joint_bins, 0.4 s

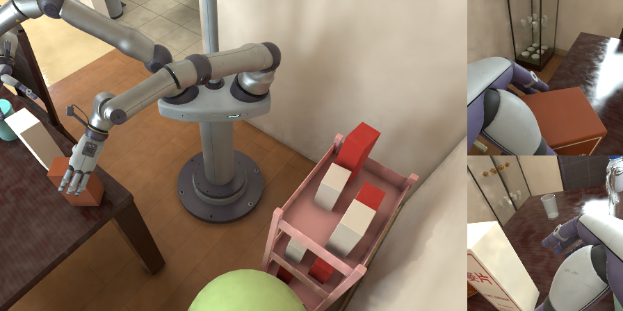R joints 87 25 71 61 78 -49, 226 -688 955, 52 59 -62, 75 -66 0, 105, tips 17 -9 136, 28 112 138, 6 112 138, -17 113 134. L joints -50 79 35 147 -35 -103, 502 -442 926, 0 -59 -81, -100 1 0, 106, tips 16 13 136, 28 -112 138, 6 -113 138, -17 -112 134. Camera 1072 37 1758, -60 3 -80, 4 100 0

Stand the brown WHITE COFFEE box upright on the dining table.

128 128 128 128 128 128 255 128 128 128 128 128 128 128 128 128 128 128 128 131 96 162 125 131 130 255 127 125 129 128 128 128 128 128 128 128 128 128
